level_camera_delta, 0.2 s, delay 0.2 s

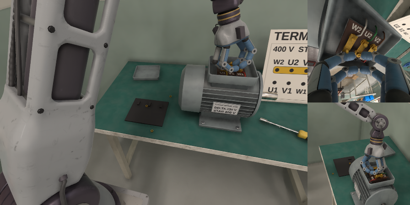R 249 302 467, 28 93 -23, 93 -20 30, 11, tips 19 -14 130, 18 13 131, -18 9 130, -18 -9 130. Base. Camera 535, -5 68 73, 100 7 0

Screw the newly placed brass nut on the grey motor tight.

R501498500500499500503t500500500i500502500m500504500r500495500 B500500500
